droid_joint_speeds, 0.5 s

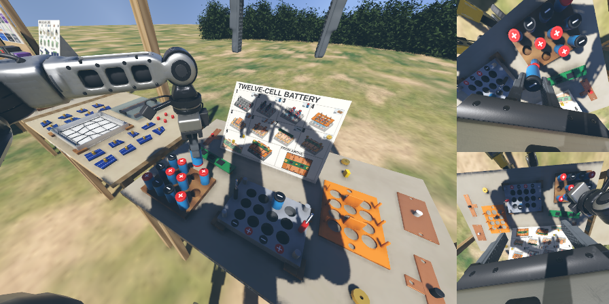R joints 133 5 -94 62 -51 109 -108, 403 5 435, 0 0 -100, 16 99 0, 110. L joints 103 45 -95 105 100 -91 -4, 431 179 184, 0 0 -100, 89 45 0, 32. Torso joints 430. Base. Head 12 41. Camera 123 18 461, 74 16 -65, 21 -98 0

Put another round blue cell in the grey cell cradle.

[0.00, 0.00, 0.00, 0.01, 0.00, 0.00, 0.00, 0.00, -0.11, -0.39, -0.07, 0.37, -0.11, 0.23, 0.74, 0.81, 0.002, 0.000, 0.000, 0.000, 0.00, 0.00]
